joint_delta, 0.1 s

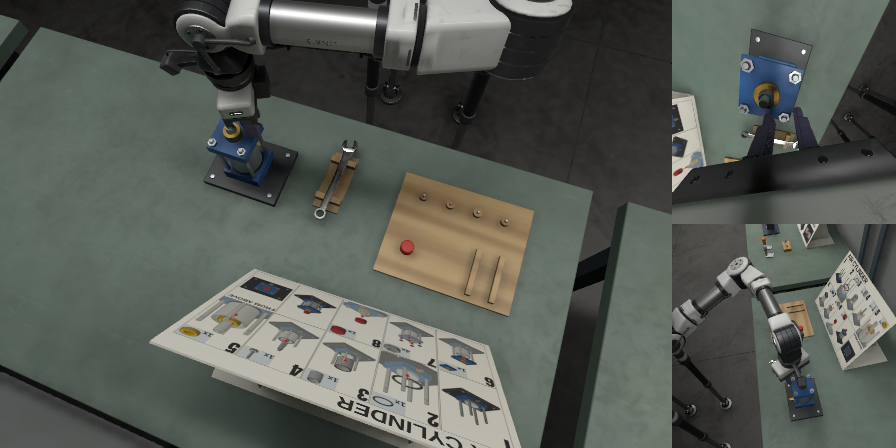R joints -31 107 83 107 72 92 -14, 662 -198 141, 1 0 -100, -90 -44 -1, 26. Torso joints 605. Base. Camera 970 97 747, -29 -16 -94, -35 94 -5

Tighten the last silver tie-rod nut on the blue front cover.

R500499502501502499500495
